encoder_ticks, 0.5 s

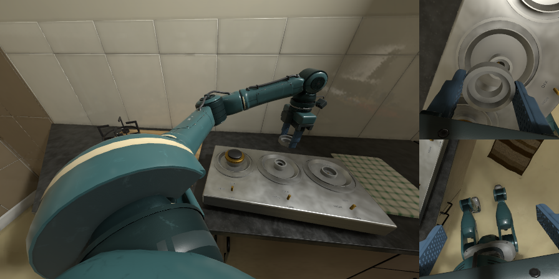R joints 140 21 -97 71 -48 115 -124, 404 -108 479, 0 0 -100, 0 -100 0, 110. L joints 88 45 -71 76 84 -107 3, 543 305 199, 0 0 -100, -46 -89 0, 56. Torso joints 409. Base. Head 60 34. Camera 75 76 495, 41 72 -56, 87 -50 0
3641,2287,942,2853,1506,3352,642,110,3047,2556,1245,2914,3004,831,2084,56,409,0,0,2048,2733,2439

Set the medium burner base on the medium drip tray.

3642,2287,942,2854,1507,3352,643,110,3048,2556,1245,2914,3004,830,2083,51,409,39,-20,2080,2733,2439
